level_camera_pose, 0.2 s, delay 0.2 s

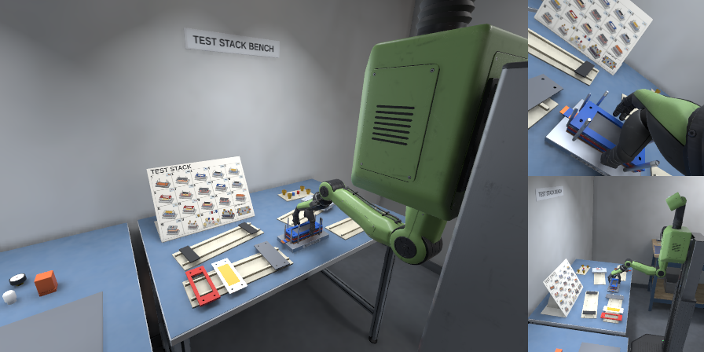R 161 500 837, -2 100 1, -54 -2 84, 68, tips 15 5 124, 24 88 126, 6 89 126, -10 41 64. Base. Camera 559, 0 32 95, 100 -1 0
R540625459498600501446498584068t500500500i500500500m500500500r500500500 B500500500

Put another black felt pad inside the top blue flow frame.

R540614459498600501446498584069t500499500r500500501
